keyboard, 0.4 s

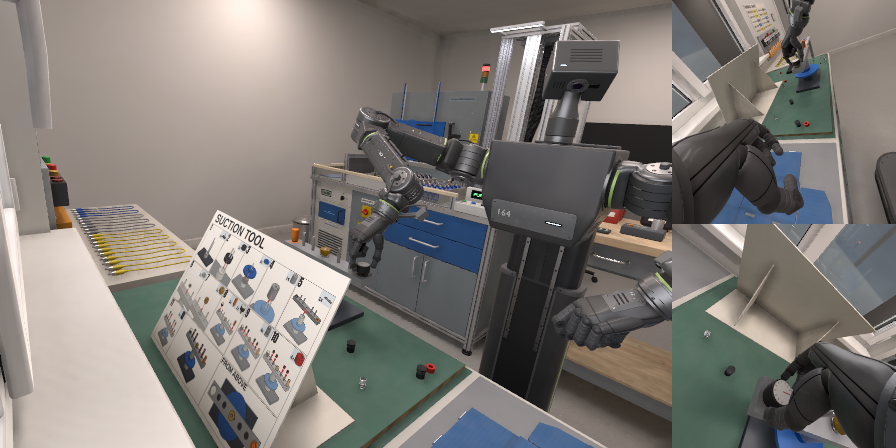R 87 295 730, 0 100 1, -89 1 -47, 24, tips 12 14 104, 12 65 105, 6 36 62, -8 34 55, -18 33 50. L 405 291 470, 5 96 26, 97 1 -22, 17, tips 14 -19 90, 14 -60 92, 5 -37 62, -8 -34 55, -18 -33 50. Base. Camera 1273, 2 27 96, 100 -8 0

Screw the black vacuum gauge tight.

R> a1 w3 q41 L> w1
